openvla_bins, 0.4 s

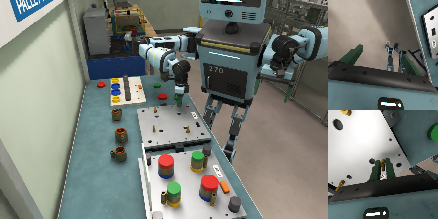R 85 -32 1206, 0 83 56, 20 -55 81, 15. L 448 -61 930, 0 84 55, -83 -30 47, 110. Base. Camera 1589, 0 -84 -55

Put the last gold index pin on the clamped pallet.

149 145 112 128 128 128 0 128 128 128 128 128 128 255 128 128 128
